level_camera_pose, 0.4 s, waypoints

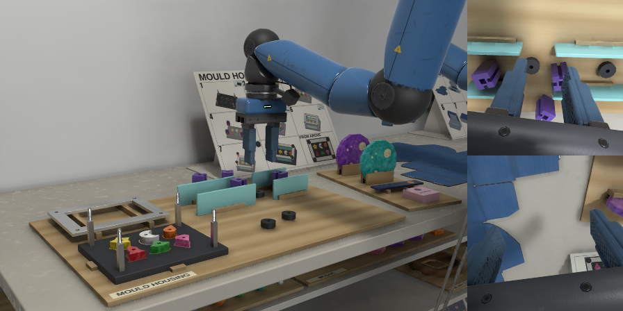R 444 204 1402, 0 100 0, -77 0 -63, 94. L 57 236 1079, 0 100 -1, -89 -1 -45, 40. Base. Camera 345, 0 21 98, 100 -1 0
R611551601500600500423500437094 L514559520500600499411499455040 B500500500

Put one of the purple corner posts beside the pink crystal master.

R611551600 L526564540500600500434500425040
